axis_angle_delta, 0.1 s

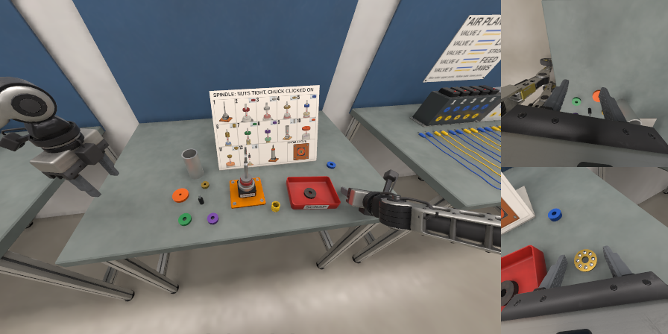R 470 -373 19, 75 -16 -64, -21 -98 0, 68. L 388 371 181, 0 0 -100, 99 -10 0, 58. Base. Head 0 46. Camera 120 0 509, 70 0 -72, 0 -100 0

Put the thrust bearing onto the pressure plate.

right position: 0.0 0.0 0.0; rotation: 0.20 0.89 -0.42 0.1; gripper: 2.8
left position: 0.0 0.0 0.0
head: -0.1 -0.1
